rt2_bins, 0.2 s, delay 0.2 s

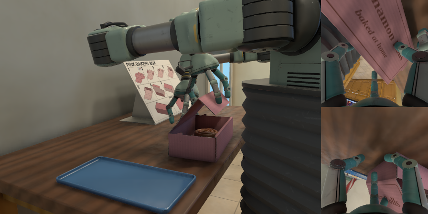R 470 173 850, -33 38 -87, -76 -65 1, 53, tips 0 -35 147, 30 17 147, -30 17 146. L 342 122 940, -24 -20 -95, 72 62 -31, 103, tips 0 60 147, 52 -30 147, -52 -30 146. Base. Camera -323 556 1067, 92 -35 -18, -36 -93 -4

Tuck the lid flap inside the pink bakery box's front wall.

0 121 125 128 128 128 134 159 128 128 128 128 128 128 128 128 128 127 125 124 134 121 135 71 128 128 128 128 128 128 128 128 128 128 128 128
